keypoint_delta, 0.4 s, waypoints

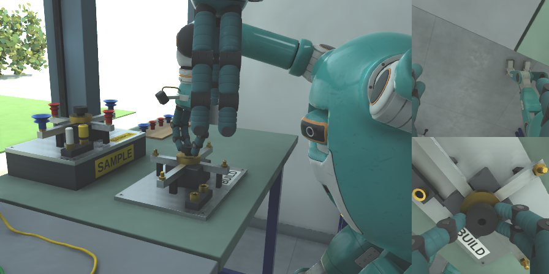R -29 234 773, -2 100 1, -55 -1 83, 30, tips 0 -24 145, 12 24 146, -12 23 146. L 11 62 361, 0 100 0, 4 0 100, 126, tips 0 75 145, 12 -74 147, -12 -74 147. Base. Camera 1150, 1 26 96, 100 -3 0

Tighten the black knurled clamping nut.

R500501503535499534465499461t500494500i500506500m500506500 L500500500 B500500500
